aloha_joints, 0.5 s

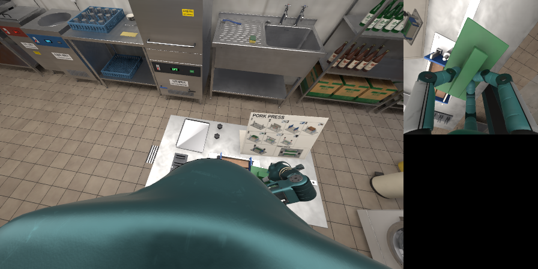R joints 66 8 116 36 -101 131, 278 -296 176, 0 0 -100, -100 6 0, 19, tips 0 -30 152, 10 6 147, -10 6 148. Torso joints 840. Base. Camera 94 11 866, 47 8 -88, 17 -99 0
[1.159, 0.134, 2.027, 0.621, -1.755, 2.285, 0.13, 0.000, -0.030, 0.152, 0.010, 0.006, 0.147, -0.010, 0.006, 0.148, 0.840, 0.000, 0.000, 0.000]

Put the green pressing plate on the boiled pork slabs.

[1.001, 0.027, 2.178, 0.565, -1.735, 2.405, 0.03, 0.000, 0.008, 0.130, 0.007, -0.013, 0.140, -0.002, -0.015, 0.137, 0.840, 0.000, 0.000, 0.000]
